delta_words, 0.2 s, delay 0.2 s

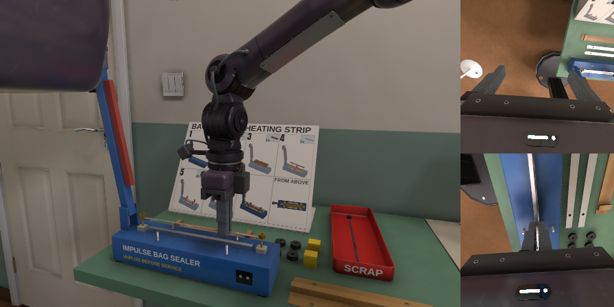R -11 246 526, -1 100 0, 36 0 93, 4. L -387 -60 804, 0 100 0, 94 0 -34, 110. Base. Camera 341, 0 18 98, 100 0 0

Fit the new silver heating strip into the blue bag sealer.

R down 4 away 1 open 1 L right 0 tipaway 0 B500500500
